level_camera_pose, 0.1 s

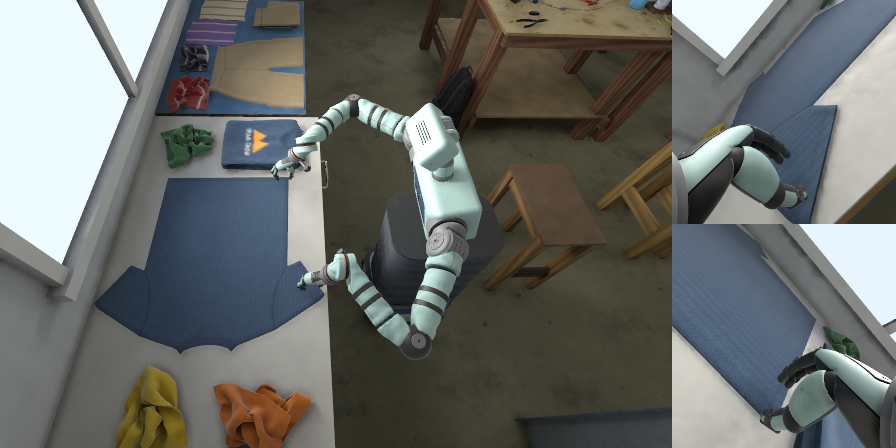R -147 1099 909, 1 100 0, -100 1 -7, 39, tips 13 15 105, 18 66 106, 4 68 105. L -13 1099 436, 0 100 0, 100 0 6, 39, tips 13 -15 105, 18 -66 106, 4 -68 105. Base. Camera 1932, 5 85 53, 100 -6 0
R463775477501600500400501493039t500500500i500500500m500500500 L497775359500600500600500506039t500500500i500500500m500500500 B500500500

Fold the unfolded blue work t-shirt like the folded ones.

R462776477500600500400500493046t499495500i500502500m500501500 L497776358500600500600500507046t499505500i500498500m500499500
